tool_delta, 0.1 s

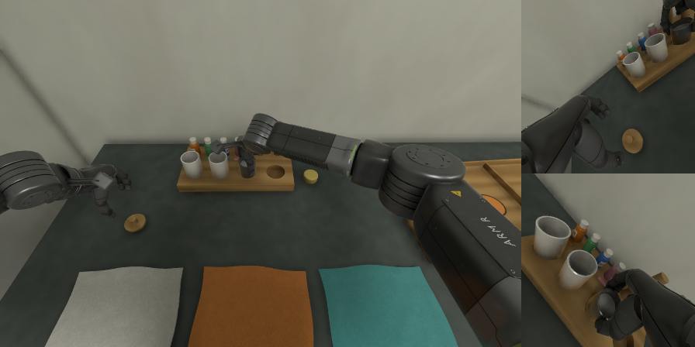R -41 522 512, 1 100 2, -30 -1 95, 46, tips 15 16 124, 24 77 125, 5 76 125, -10 43 56, -22 42 51. L -351 474 343, 0 100 0, 1 0 -100, 68, tips 15 -6 124, 24 -88 125, 6 -88 125, -10 -40 66, -21 -39 59. Base. Head 3 46. Camera 591, 0 74 67, 100 0 0

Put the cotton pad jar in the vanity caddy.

R500500505499501500485t502524495i499488498m500490498r500499500l501500500 L500500500500500500499t500500500i500500500m500500500r500500500l500500500 B500500500
